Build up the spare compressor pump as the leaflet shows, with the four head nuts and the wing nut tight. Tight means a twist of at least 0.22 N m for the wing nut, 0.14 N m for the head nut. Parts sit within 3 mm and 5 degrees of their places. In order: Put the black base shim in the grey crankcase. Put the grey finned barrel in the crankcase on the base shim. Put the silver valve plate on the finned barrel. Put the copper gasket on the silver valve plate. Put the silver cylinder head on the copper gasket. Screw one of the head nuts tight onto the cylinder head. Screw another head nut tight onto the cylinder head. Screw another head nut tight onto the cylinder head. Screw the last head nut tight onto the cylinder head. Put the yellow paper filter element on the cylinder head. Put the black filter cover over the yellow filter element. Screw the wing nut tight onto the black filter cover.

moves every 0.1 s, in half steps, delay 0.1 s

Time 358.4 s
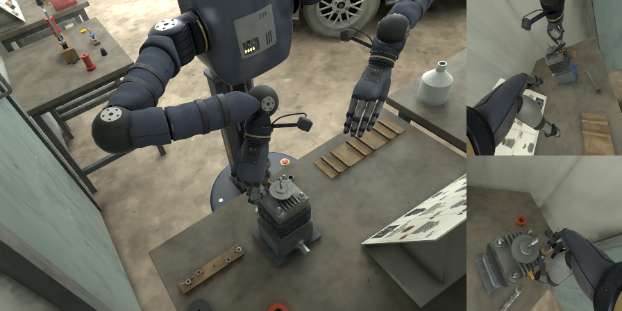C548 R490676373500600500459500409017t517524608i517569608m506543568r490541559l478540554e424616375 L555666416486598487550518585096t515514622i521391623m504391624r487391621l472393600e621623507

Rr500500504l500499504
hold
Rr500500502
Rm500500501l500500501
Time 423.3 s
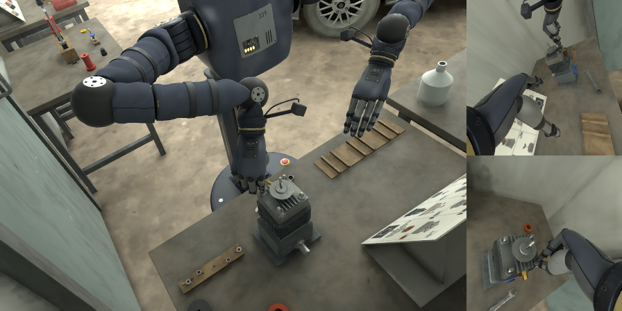C548 R491670371500600499481499402000t514535625i517549625m507544569r490540562l477540556e421599378 L555666416486598487550518585096t515514622i521391623m504391624r487391621l472393600e621623507

Rt500496500i499505501
Rt500494500i498509501m500500501r500500501l501500501
Rt501487499i498524500m500500503r500500503l501499502
Rt501492499i498518499m500500504r500500504l502499503
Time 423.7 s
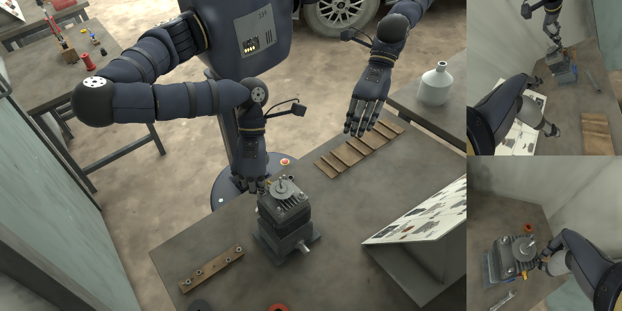C548 R491671372500600499481499402001t514531625i517552626m507544569r490540561l477540556e421599378 L555666416486598487550518585096t515514622i521391623m504391624r487391621l472393600e621623507

Rt501498500i500509498m500500504
Ri500500499r500500502
Rl500500501
hold
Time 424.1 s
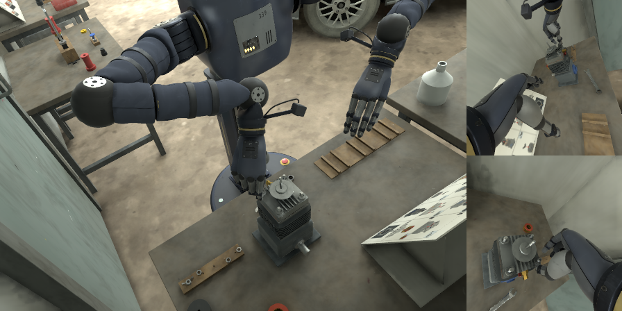C548 R491671372500600499481499402016t515525624i515569625m507544573r490540565l479539559e421599378 L555666416486598487550518585096t515514622i521391623m504391624r487391621l472393600e621623507

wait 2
Ri500501500
Rt500494501i499508502
Rt500481502i499522502
Rt500469500i500530499
Rt500470497i501527496
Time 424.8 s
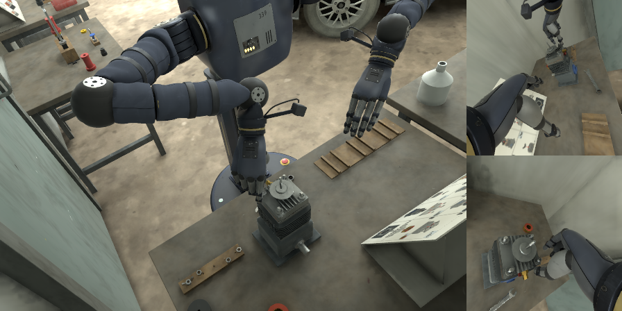C548 R491671371500600499481499402036t515513627i514584628m507544574r490540566l478539559e421599378 L555666416486598487550518585096t515514622i521391623m504391624r487391621l472393600e621623507

hold
hold
hold
hold
Rt500499500
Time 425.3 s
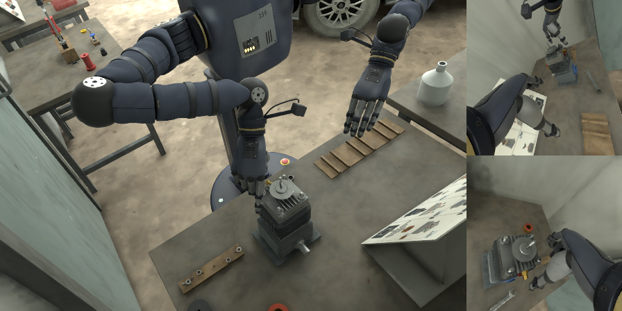C548 R491671371500600499481499402072t515488623i515605624m507544574r490540566l478539559e421599378 L555666416486598487550518585096t515514622i521391623m504391624r487391621l472393600e621623507

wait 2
Rt500509502i500491502
Rt500512502i500482498
Rt500512501i500484496
Rt500509498i500487487
Rt500509492i501488485
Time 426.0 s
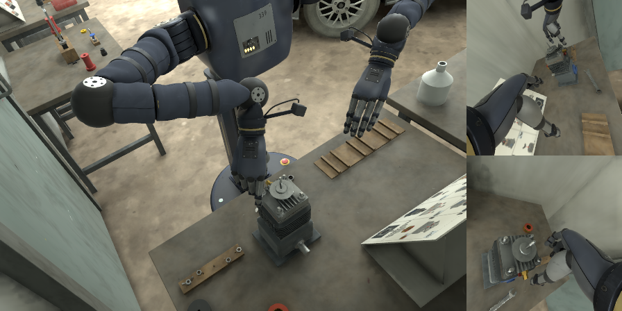C548 R491671371500600499481499402051t515499625i515588622m507544574r490540566l478539559e421599378 L555666416486598487550518585096t515514622i521391623m504391624r487391621l472393600e621623507

Rt500511485i501489489
Rt501510484i501490495
Rt501512489i501490499
Rt501512495i500495500
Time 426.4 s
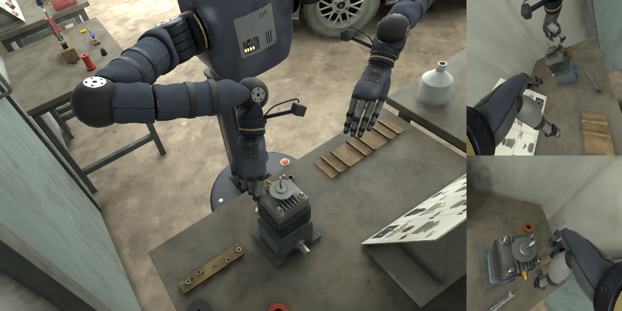C548 R491671372500600499481499402030t516513611i516573608m507544574r490540566l478539559e421599378 L555666416486598487550518585096t515514622i521391623m504391624r487391621l472393600e621623507

Rt501510499i500495500
Rt500503500i500498499
Rt500505498i501491496m500500498r500500498l501500498
Rt500501500i500499500m500500501r500500501l501500500
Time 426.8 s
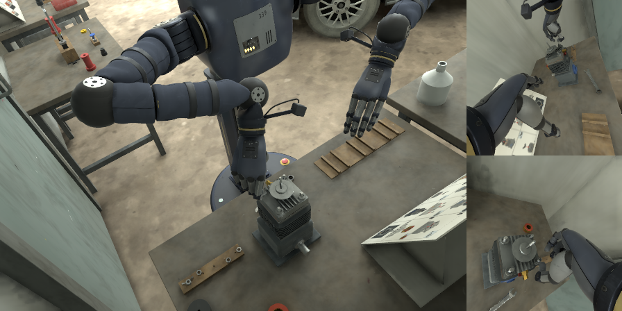C548 R491671371500600499481499402014t517525607i517566607m507544574r490540566l478539559e421599378 L555666416486598487550518585096t515514622i521391623m504391624r487391621l472393600e621623507

Rt501503500r500500501
Rt501502500i500499501m500500501r500500501l500500501
Rt501510496i502490496m500500497r500500498l500501498
Rt500501501i500501501m499500500r499500500l500500501
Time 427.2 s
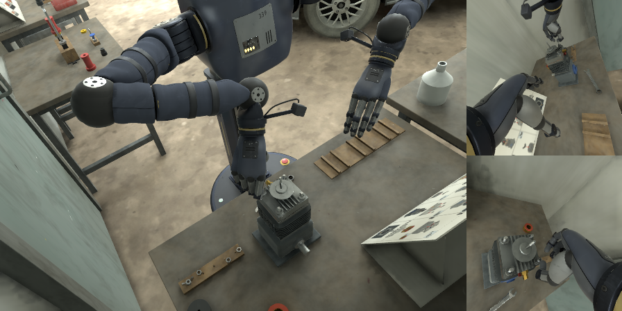C548 R491671371500600499481499402010t517528606i518564607m507544574r490540566l479539559e421599378 L555666416486598487550518585096t515514622i521391623m504391624r487391621l472393600e621623507

Rr500500501l500500501
Rt500496502m500500502r500500501
hold
R500502500
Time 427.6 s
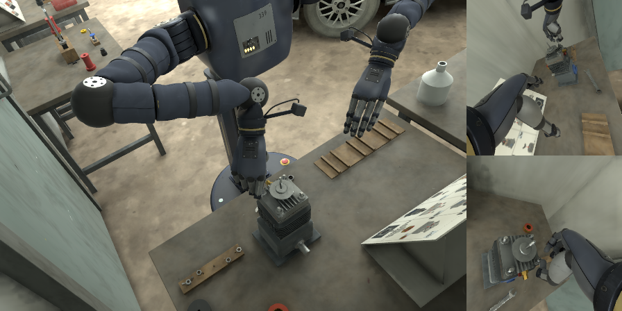C548 R491671372500600499481499402009t518530606i518564608m506543574r490540566l479539560e421599378 L555666416486598487550518585096t515514622i521391623m504391624r487391621l472393600e621623507

R499516503503498501500
R497528507
R496528505
R499522503502500499500
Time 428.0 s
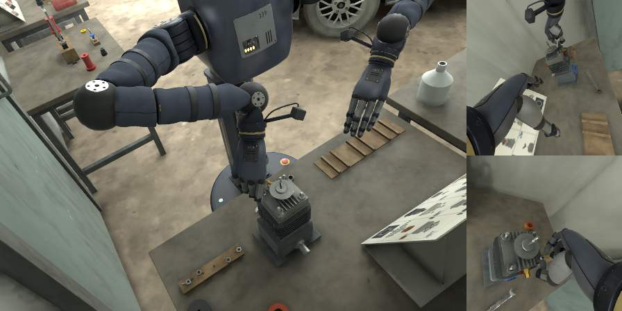C548 R491675372500600500482500402009t518530606i518565608m506543574r490540566l479539560e421601378 L555666416486598487550518585096t515514622i521391623m504391624r487391621l472393600e621623507

R499520503
R499520503
R499516503501500502500
R498516501501500502500
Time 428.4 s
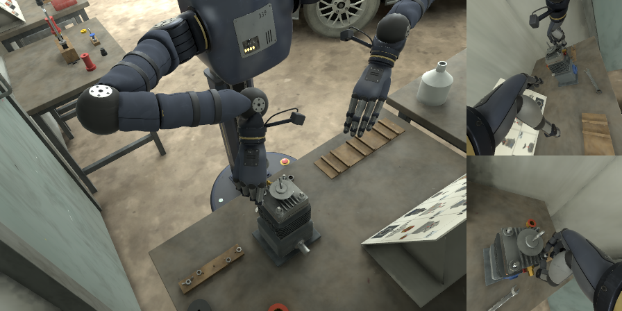C548 R491678373500600501482501402009t518530605i518565608m506543574r490540566l479539560e422603377 L555666416486598487550518585096t515514622i521391623m504391624r487391621l472393600e621623507

hold
hold
hold
hold
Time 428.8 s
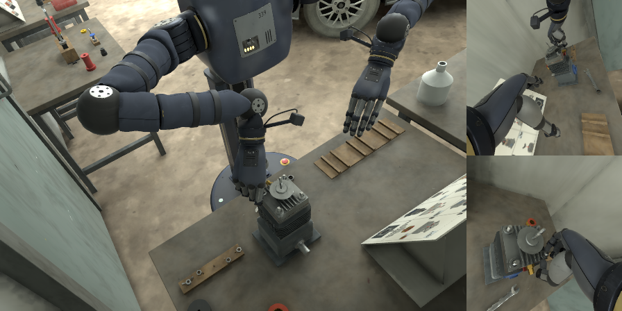C548 R490679373500600501482501402010t517529606i518565607m507544575r490540566l479539560e422604377 L555666416486598487550518585096t515514622i521391623m504391624r487391621l472393600e621623507

hold
hold
hold
hold
R502502499
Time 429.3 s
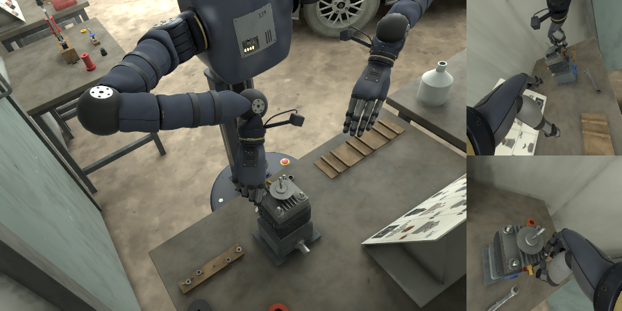C548 R490679373500600500482500402010t517529606i518565607m507544575r490540566l479539560e422604377 L555666416486598487550518585096t515514622i521391623m504391624r487391621l472393600e621623507

R501496497
R504492495
R503488493
hold
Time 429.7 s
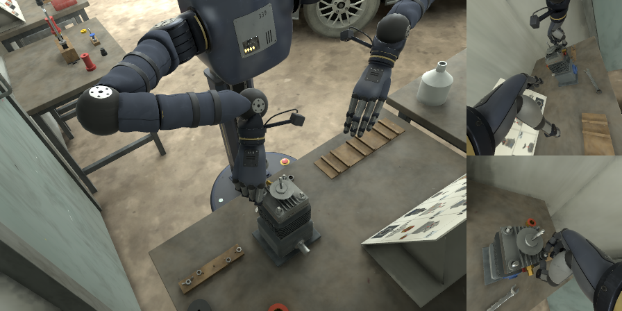C548 R490678373500600501482501402010t517529606i518565608m506543574r490540566l479539560e422604377 L555666416486598487550518585096t515514622i521391623m504391624r487391621l472393600e621623507

R502496499
hold
hold
R500500500
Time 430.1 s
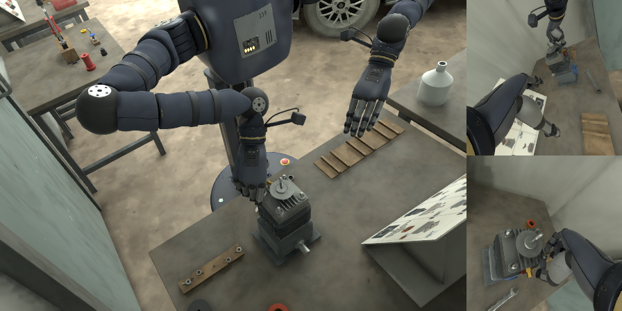C548 R491677372500600501482501402010t518529606i518565608m506543574r490540566l479539560e421603377 L555666416486598487550518585096t515514622i521391623m504391624r487391621l472393600e621623507

hold
hold
R497502499
R494502499
R496502501
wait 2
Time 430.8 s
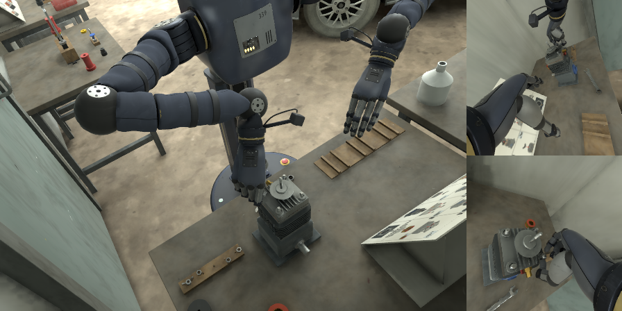C548 R490678372500600501482501402010t518529606i518565608m506543574r490540566l479539560e421603377 L555666416486598487550518585096t515514622i521391623m504391624r487391621l472393600e621623507

hold
Rt500505500i500495500
hold
Ri501494500
Ri501494499
Rt500497500i501494500
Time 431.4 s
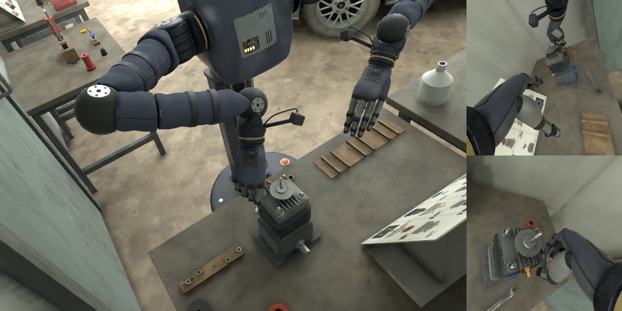C548 R490677372500600501482501402004t518533607i518560608m506543574r490540566l479539560e421603377 L555666416486598487550518585096t515514622i521391623m504391624r487391621l472393600e621623507

Rt500501499i500496498m500500499
Rt501511495i502490494m500500497r500500498l500500498
Rt502521489i504483488r500500497
Rt503524485i505479484m500500497r500500497l501500497
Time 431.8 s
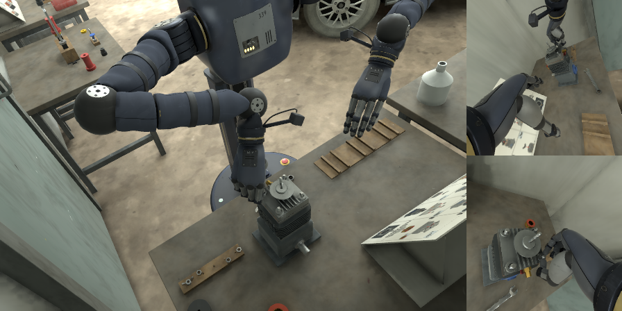C548 R490677372500600501482501402002t518533606i519556608m507544573r490540565l479539559e421603377 L555666416486598487550518585096t515514622i521391623m504391624r487391621l472393600e621623507

Rt503524485m500500497r500500497
Ri505479484m499500497r500500497l501501498
Rm499500497r500500497l501501498
Rm499500497r500500497l501501498
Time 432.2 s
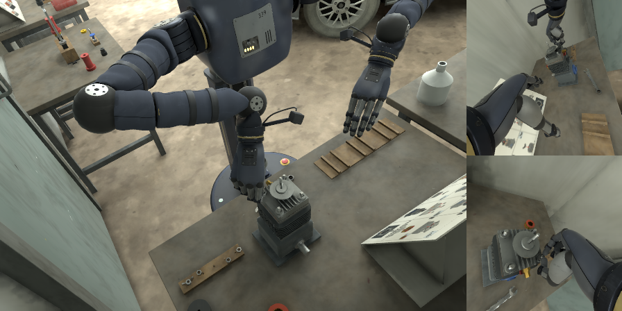C548 R490676372500600500482500402000t517535605i519555608m507546571r491540562l478540556e420603378 L555666416486598487550518585096t515514622i521391623m504391624r487391621l472393600e621623507

Rm499500497r499500497l500501498
Rm499500497l500501498
Rm499500497r499501498l500501498
Rt503522485l501501498
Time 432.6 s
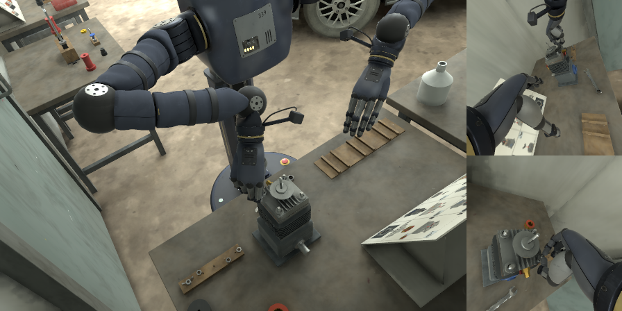C548 R490676372500600500482500402001t517535605i519555608m507548569r490540558l477541553e420603378 L555666416486598487550518585096t515514622i521391623m504391624r487391621l472393600e621623507

Rm499500497r500501499
R501508502r500502499
Rl501500499
R503508501
hold
R503506501
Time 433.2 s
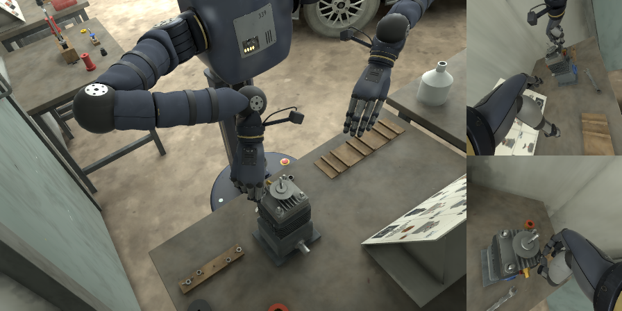C548 R490676372500600501482500402001t517535606i519555608m507549567r491541556l477542551e420603378 L555666416486598487550518585096t515514622i521391623m504391624r487391621l472393600e621623507

Rr499502499
Rt503523484i504480485m499499498
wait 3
R502500499500500500500
hold
